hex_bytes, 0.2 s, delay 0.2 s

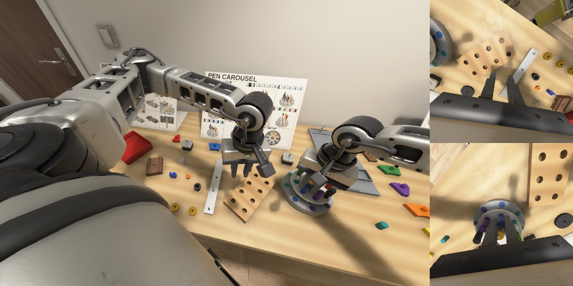R 277 395 211, 0 100 0, -80 0 60, 16. L 73 359 235, 0 100 0, -100 0 -5, 24. Base. Head 40 45. Camera 1269, 0 71 71, 100 0 0

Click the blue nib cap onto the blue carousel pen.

8027FE7ED800800800FF2800800800800800800C71800800800800800
